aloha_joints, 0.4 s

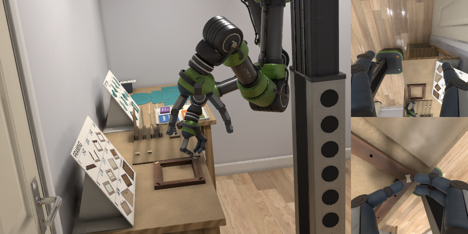R joints -6 -23 100 27 -49 132, 335 -162 832, -5 -4 -100, -75 -65 7, 18, tips 0 -18 130, 12 17 131, -12 17 131. L joints 54 6 129 37 -108 138, 358 496 1157, 2 2 -100, 99 -14 2, 126, tips 0 75 145, 12 -74 147, -12 -74 147. Torso joints 792. Base. Camera 446 1558 1502, -3 -96 -28, -99 6 -11
[0.945, 0.104, 2.251, 0.645, -1.881, 2.403, 1.00, 0.000, 0.075, 0.145, 0.012, -0.074, 0.147, -0.012, -0.074, 0.147, -0.105, -0.401, 1.743, 0.464, -0.856, 2.310, 0.14, 0.000, -0.018, 0.130, 0.012, 0.017, 0.131, -0.012, 0.017, 0.131, 0.792, 0.000, 0.000, 0.000]

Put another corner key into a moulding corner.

[0.944, 0.104, 2.250, 0.645, -1.880, 2.403, 1.00, 0.000, 0.075, 0.145, 0.012, -0.074, 0.147, -0.012, -0.074, 0.147, 0.007, -0.332, 1.738, 0.530, -1.011, 2.130, 0.14, 0.000, -0.018, 0.130, 0.012, 0.016, 0.131, -0.012, 0.017, 0.131, 0.792, 0.000, 0.000, 0.000]
